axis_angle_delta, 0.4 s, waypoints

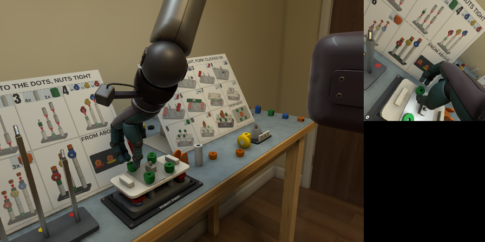R 497 164 85, 0 3 -100, 100 7 0, 28, tips 15 25 125, 24 68 125, 6 68 125, -10 39 65, -21 39 58. Base. Camera 51 398 329, 71 -63 -31, -68 -74 -6

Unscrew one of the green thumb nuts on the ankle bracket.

position: -0.3 -0.2 -0.1; rotation: -0.02 0.01 -1.00 64.2; gripper: 2.8; thumb: 0.0 0.0 0.0; index: 0.0 0.0 0.0; middle: 0.0 0.0 0.0; ring: 0.0 0.1 0.0; little: 0.0 0.0 0.1
base: 0.0 0.0 0.0
